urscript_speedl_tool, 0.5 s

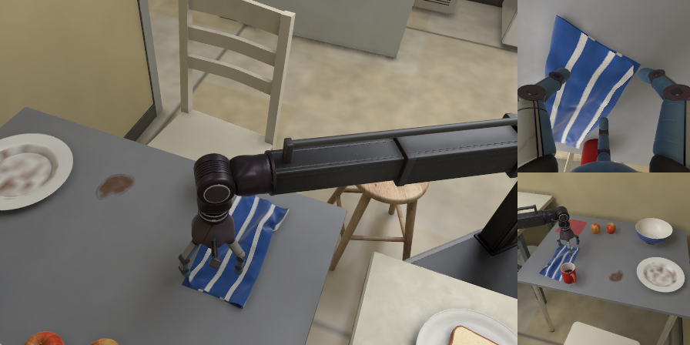R -59 848 527, -4 100 -3, -91 -2 41, 110, tips 0 -62 148, 55 31 147, -55 32 147. Camera 897, 4 73 68, 100 -5 0

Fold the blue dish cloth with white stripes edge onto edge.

speedl(in_tool([-0.157, -0.029, -0.007, 0.06, -0.06, -0.08]), a=5)
rq_move(66)
set_thumb([0.000, 0.012, -0.004])
set_index([0.000, 0.000, 0.000])
set_middle([0.000, 0.000, 0.000])
